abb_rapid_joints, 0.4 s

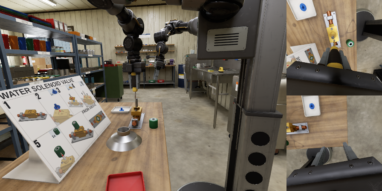R joints 108 51 -125 139 -60 -20 149, 405 -298 204, 23 9 -97, 37 -93 0, 55. L joints 101 4 -110 110 -69 4 94, 428 42 202, 0 1 -100, -98 20 0, 29. Torso joints 805. Camera 137 759 336, 32 -92 -23, -95 -32 -3
T_ROB_R: MoveAbsJ [108.3,50.6,-125.3,138.8,-60.5,-20.0,149.4], vmax, fine, tool0;
T_ROB_R: g_MoveTo 55.4;
T_ROB_L: MoveAbsJ [101.2,3.8,-110.4,110.3,-68.6,4.2,93.6], vmax, fine, tool0;
T_ROB_L: g_MoveTo 28.9;
Set_torso [804.7];

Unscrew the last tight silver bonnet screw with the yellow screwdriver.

T_ROB_R: MoveAbsJ [108.4,50.6,-125.2,138.6,-60.5,-19.8,149.4], vmax, fine, tool0;
T_ROB_L: MoveAbsJ [99.5,4.8,-108.6,109.7,-70.2,4.0,143.5], vmax, fine, tool0;
T_ROB_L: g_MoveTo 0.2;
Set_torso [803.7];
